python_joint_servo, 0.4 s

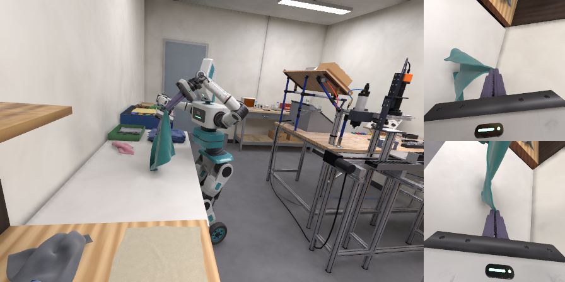R joints 104 32 -93 118 -109 58 12, 484 30 1028, 49 48 -73, 87 -24 42, 3. L joints 139 63 -95 99 93 -85 -46, 529 336 1267, 72 -5 -69, 69 14 71, 3. Torso joints 331. Base. Camera 964 1470 1455, -53 -80 -29, -85 52 9
right.servo_j([1.820, 0.566, -1.624, 2.065, -1.905, 1.006, 0.218])
right.gripper.move(0.003)
left.servo_j([2.421, 1.099, -1.658, 1.725, 1.627, -1.492, -0.806])
left.gripper.move(0.003)
torso.move(0.331)
base.move(0.000, 0.000, 0.000)

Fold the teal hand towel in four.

right.servo_j([2.011, 0.612, -1.600, 2.018, -1.646, 1.220, -0.001])
right.gripper.move(0.000)
left.servo_j([2.401, 1.059, -1.670, 1.737, 1.658, -1.537, -0.807])
left.gripper.move(0.000)
